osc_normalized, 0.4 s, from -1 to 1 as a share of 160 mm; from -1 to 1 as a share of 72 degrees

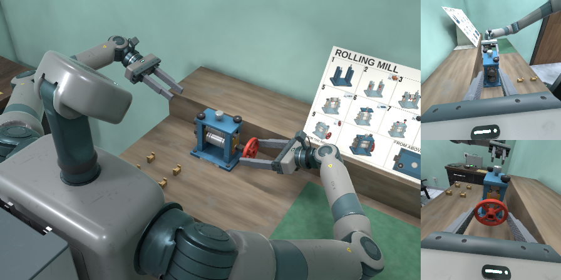R 688 -23 74, 0 94 -35, 100 0 2, 95. L 691 283 183, -1 -94 -35, -100 0 5, 44. Base. Camera -285 -490 1008, 65 42 -64, 55 -84 1

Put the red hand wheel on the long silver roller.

[0.000, 0.008, -0.010, 0.000, 0.000, 0.000, -0.33, 0.000, 0.000, 0.000, 0.000, 0.000, 0.000, 0.32, 0.000, 0.000, 0.000]
